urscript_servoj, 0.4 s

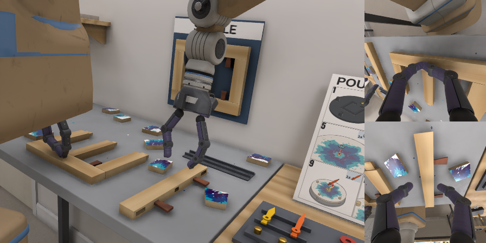R joints 104 42 -124 113 -62 12 -82, 301 -286 885, -20 9 -98, -50 -86 2, 52, tips 0 -35 146, 0 34 147. L joints 84 9 -109 99 -47 0 66, 282 -12 849, -16 -40 -90, 34 84 -43, 0, tips 0 0 142, 0 -8 146. Torso joints 528. Base. Camera -248 -392 1125, 94 19 -28, 22 -97 10
servoj([1.8123, 0.7386, -2.1715, 1.9676, -1.0897, 0.2038, -1.4378]) # right
rq_move(150) # right
set_thumb([0.000, -0.035, 0.146]) # right
set_index([0.000, 0.034, 0.147]) # right
servoj([1.4590, 0.1498, -1.9070, 1.7266, -0.8268, -0.0048, 1.1467]) # left
rq_move(255) # left
set_thumb([0.000, 0.000, 0.142]) # left
set_index([0.000, -0.008, 0.146]) # left
set_torso([0.528])
set_base([0.000, 0.000, 0.0000])

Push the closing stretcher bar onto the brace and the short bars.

servoj([1.7982, 0.7599, -2.1628, 1.9716, -1.0998, 0.1816, -1.5656]) # right
rq_move(149) # right
servoj([1.4397, 0.1338, -1.9213, 1.7012, -0.8206, -0.0145, 1.1365]) # left
set_thumb([0.000, -0.024, 0.127]) # left
set_index([0.000, 0.035, 0.114]) # left
set_torso([0.529])
set_base([0.000, 0.000, 0.0004])
